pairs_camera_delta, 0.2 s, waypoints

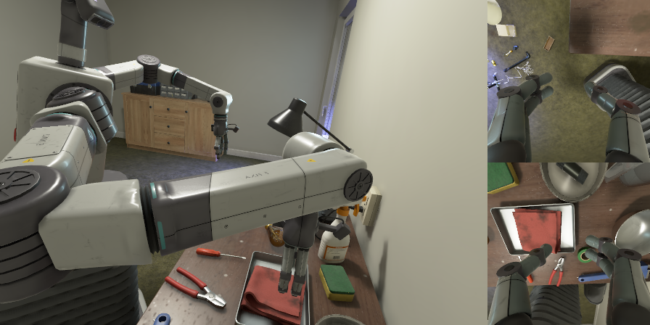R 89 213 498, -9 93 35, -21 33 -92, 51, tips 0 -34 146, 12 33 147, -12 33 147. L -105 -42 1188, -2 94 33, -22 32 -92, 48, tips 0 33 145, 12 -33 147, -12 -32 147. Camera 1297, 9 -93 -35

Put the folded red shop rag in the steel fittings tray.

done
